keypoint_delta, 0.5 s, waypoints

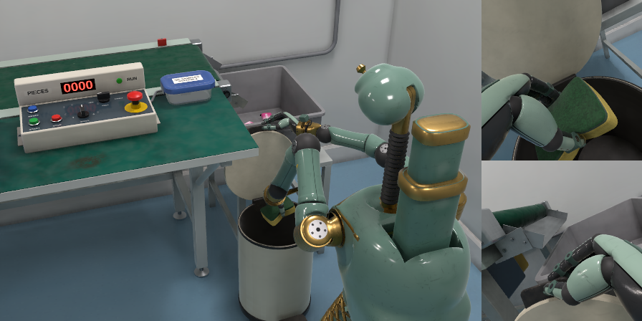R 69 988 1733, -97 24 -3, -6 -12 99, 0, tips 14 26 105, 17 39 103, 5 39 102. L 106 1204 1582, 26 95 19, 51 2 -86, 39, tips 12 -12 105, 18 -63 106, 4 -63 106. Camera 1602, 0 54 84, 100 1 0

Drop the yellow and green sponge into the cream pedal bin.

R500502501500499508501500499t504536482i498484489m500496497 L499500501493500516509500489t501491499i500504500m500504499
